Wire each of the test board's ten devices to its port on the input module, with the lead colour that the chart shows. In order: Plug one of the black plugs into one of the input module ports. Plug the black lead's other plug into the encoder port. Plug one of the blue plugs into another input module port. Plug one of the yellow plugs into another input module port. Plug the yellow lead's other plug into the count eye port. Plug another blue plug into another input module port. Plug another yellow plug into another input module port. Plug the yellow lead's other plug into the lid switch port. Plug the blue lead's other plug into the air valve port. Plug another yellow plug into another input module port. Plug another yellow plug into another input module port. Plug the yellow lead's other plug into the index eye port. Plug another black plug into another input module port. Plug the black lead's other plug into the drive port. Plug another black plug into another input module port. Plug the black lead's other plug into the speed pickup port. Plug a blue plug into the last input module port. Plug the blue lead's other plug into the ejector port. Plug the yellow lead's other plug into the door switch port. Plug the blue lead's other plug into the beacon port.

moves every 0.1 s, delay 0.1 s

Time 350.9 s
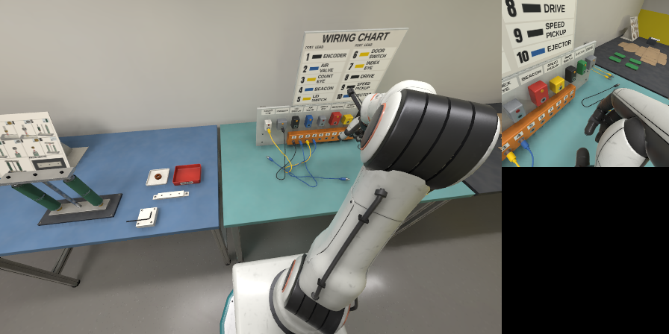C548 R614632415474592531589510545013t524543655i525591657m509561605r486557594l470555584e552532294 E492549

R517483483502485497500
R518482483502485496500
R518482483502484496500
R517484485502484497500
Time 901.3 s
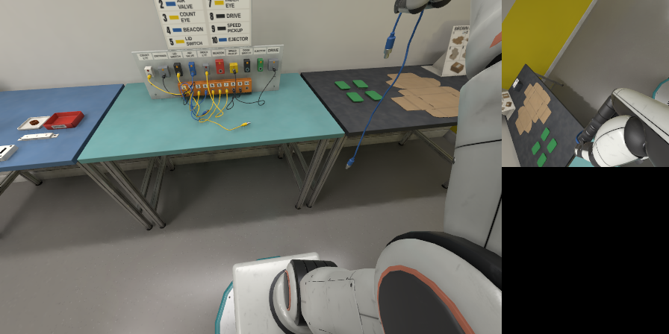C548 R576502365527537589560566455000t522559677i523574679m509564589r486561579l469559572e531527246 E492549

hold
hold
hold
hold
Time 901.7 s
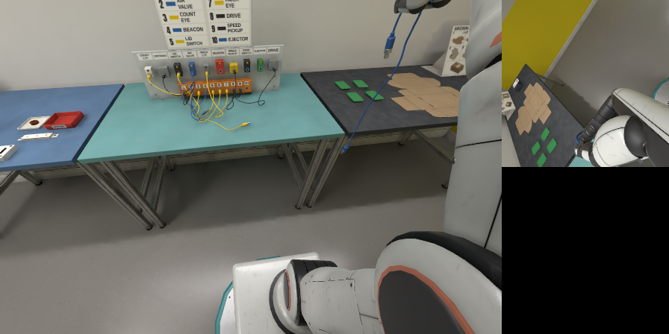C548 R576502365527537589560566455000t522559677i523574679m509564589r486561579l469559572e531527246 E492549

hold
hold
hold
hold
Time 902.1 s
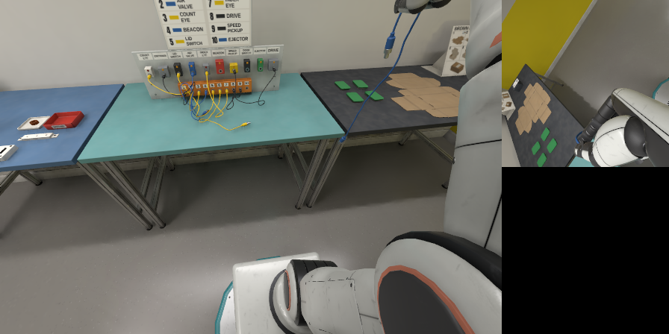C548 R576502365527537589560566455000t522559677i523574679m509564589r486561579l469559572e531527246 E492549

hold
hold
hold
hold
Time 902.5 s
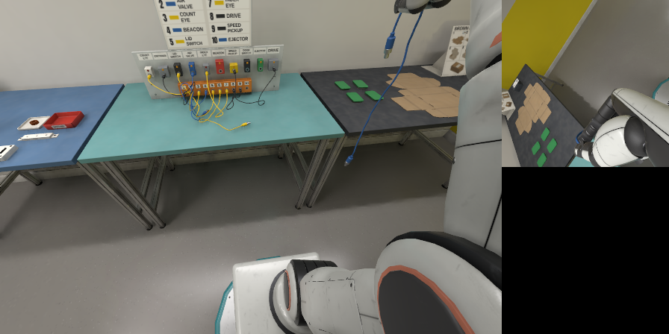C548 R576502365527537589560566455000t522559677i523574679m509564589r486561579l469559572e531527246 E492549

hold
hold
hold
hold
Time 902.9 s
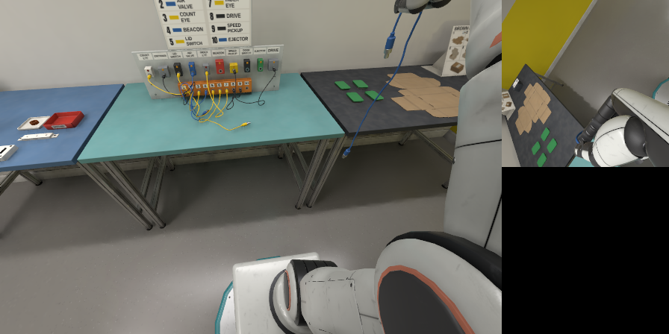C548 R576502365527537589560566455000t522559677i523574679m509564589r486561579l469559572e531527246 E492549

hold
hold
hold
hold
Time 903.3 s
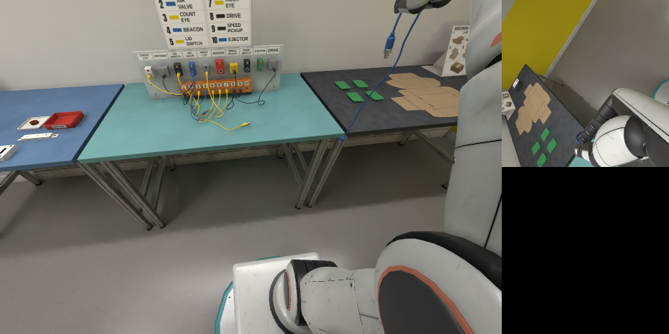C548 R576502365527537589560566455000t522559677i523574679m509564589r486561579l469559572e531527246 E492549

hold
hold
hold
hold
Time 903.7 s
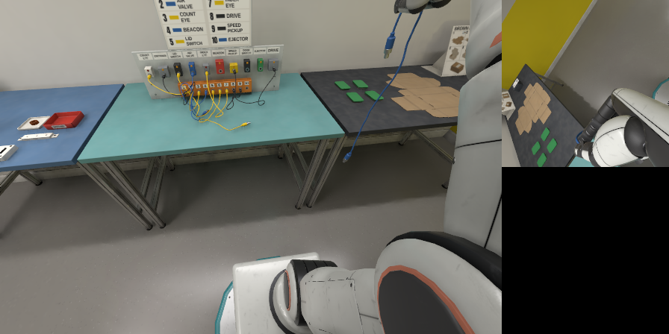C548 R576502365527537589560566455000t522559677i523574679m509564589r486561579l469559572e531527246 E492549

hold
hold
hold
hold
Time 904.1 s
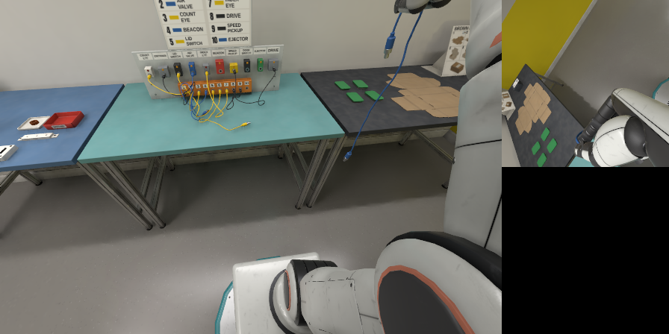C548 R576502365527537589560566455000t522559677i523574679m509564589r486561579l469559572e531527246 E492549

hold
hold
hold
hold
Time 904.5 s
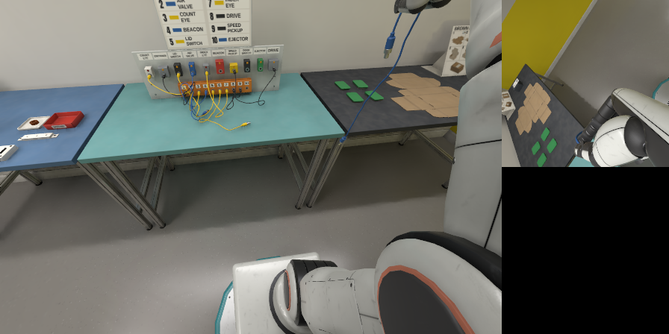C548 R576502365527537589560566455000t522559677i523574679m509564589r486561579l469559572e531527246 E492549

hold
hold
hold
hold
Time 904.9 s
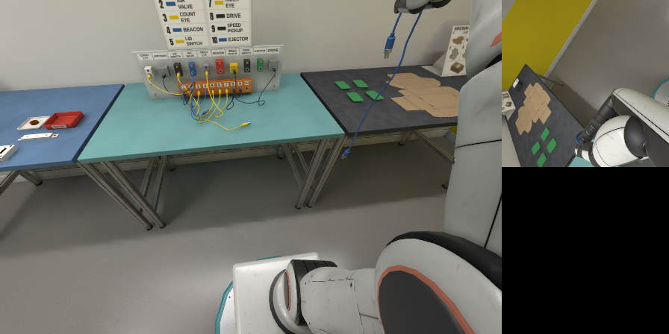C548 R576502365527537589560566455000t522559677i523574679m509564589r486561579l469559572e531527246 E492549

hold
hold
hold
hold
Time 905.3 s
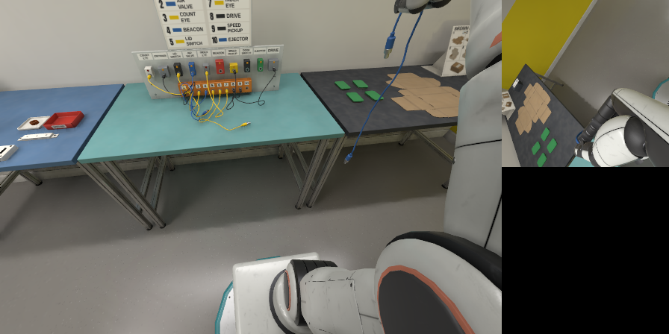C548 R576502365527537589560566455000t522559677i523574679m509564589r486561579l469559572e531527246 E492549

hold
hold
hold
hold
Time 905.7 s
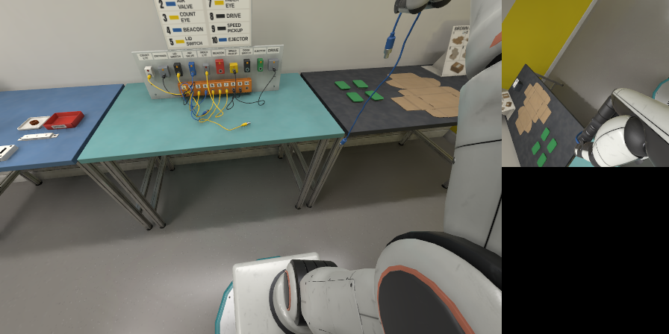C548 R576502365527537589560566455000t522559677i523574679m509564589r486561579l469559572e531527246 E492549

hold
hold
hold
hold
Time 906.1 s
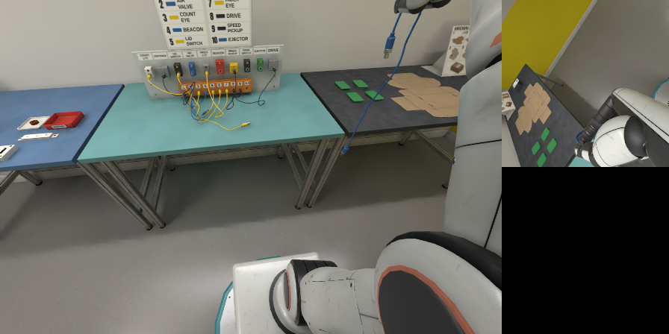C548 R576502365527537589560566455000t522559677i523574679m509564589r486561579l469559572e531527246 E492549

hold
hold
hold
hold
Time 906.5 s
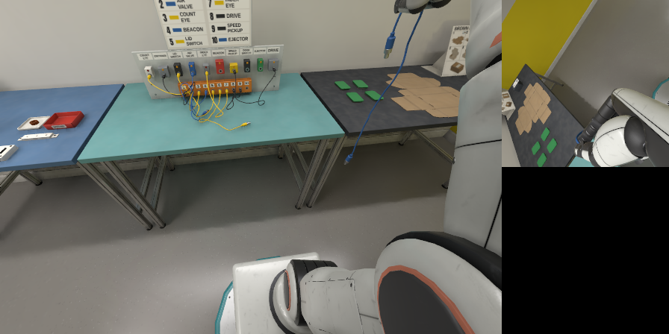C548 R576502365527537589560566455000t522559677i523574679m509564589r486561579l469559572e531527246 E492549

B503500500
B511498500
B523497500
B534495500
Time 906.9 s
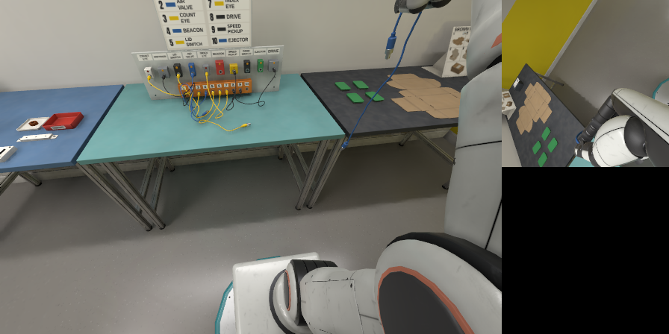C548 R580501370526536589560566455000t522559677i523574679m509564589r486561579l469559572e536527251 E492549

B543494500
R501501501 B551493500
B557492500
B561491501
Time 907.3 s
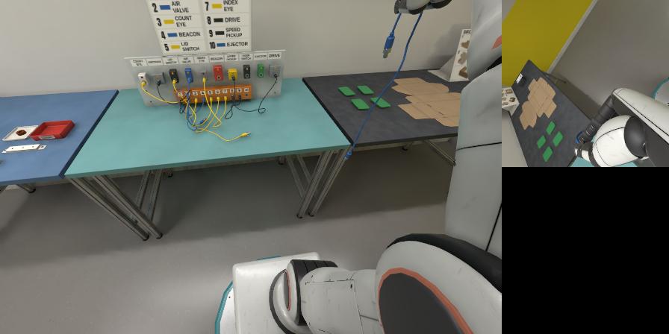C549 R574506375525537590561566456000t522559677i523574679m509564589r486561579l469559572e532531254 E492549

B564491501
B564491500
B562491500
B559491500
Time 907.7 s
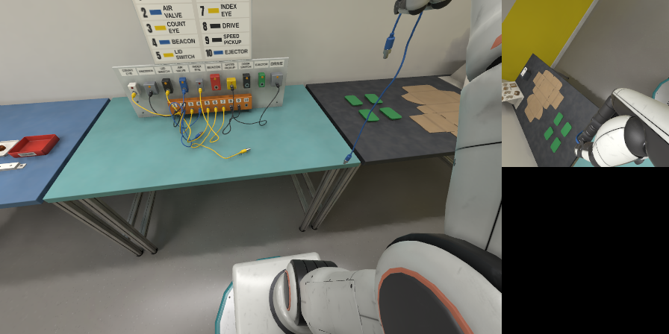C549 R576507381525537590560566456000t522559677i523574679m509564589r486561579l469559572e533532261 E492549

B553492500
B545494500
B536495500
B526496500
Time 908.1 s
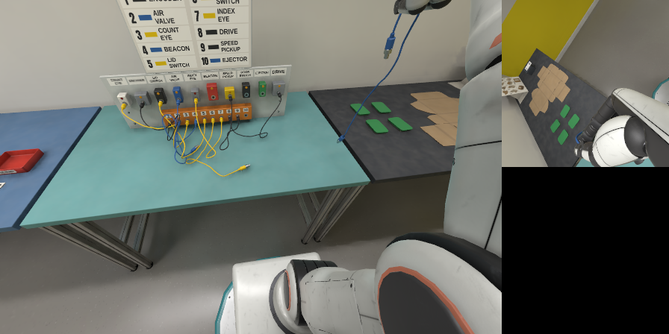C549 R573507368526537589560566455000t522559677i523574679m509564589r486561579l469559572e530532247 E492549

B515498500
hold
hold
hold
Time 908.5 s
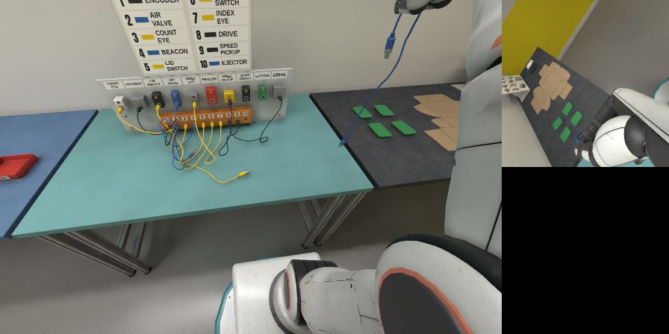C549 R577512368525537590561566456000t522559677i523574679m509564589r486561579l469559572e534537248 E492549

hold
hold
hold
hold
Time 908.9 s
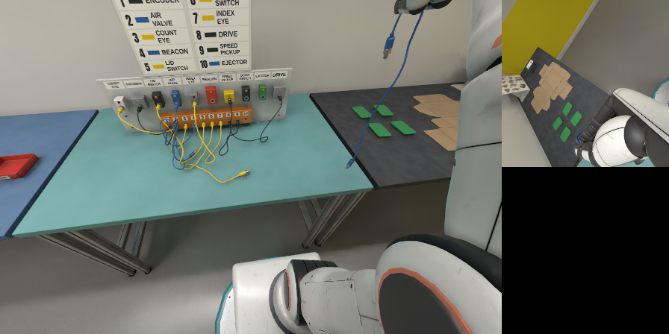C548 R578512366526537589560566455000t522559677i523574679m509564589r486561579l469559572e535537246 E492549

hold
hold
hold
hold
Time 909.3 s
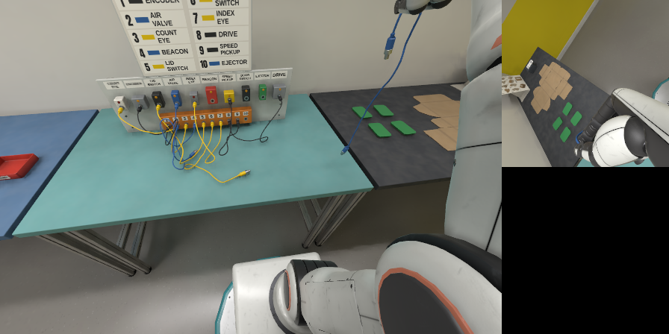C548 R578512366526537589560566455000t522559677i523574679m509564589r486561579l469559572e535537246 E492549

hold
hold
hold
hold
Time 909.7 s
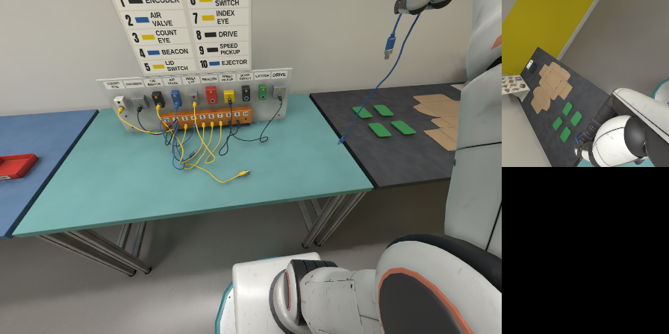C548 R578512366526537589560566455000t522559677i523574679m509564589r486561579l469559572e535537246 E492549

hold
hold
hold
hold
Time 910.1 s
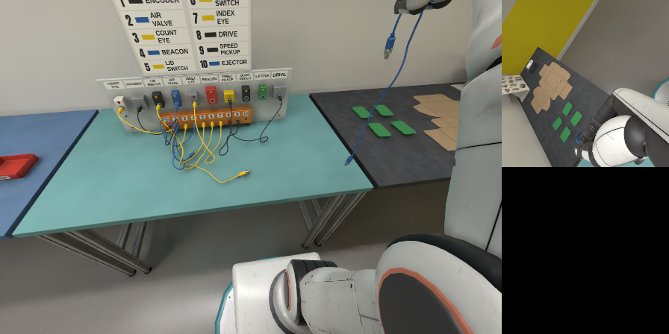C548 R578512366526537589560566455000t522559677i523574679m509564589r486561579l469559572e535537246 E492549

hold
hold
hold
hold
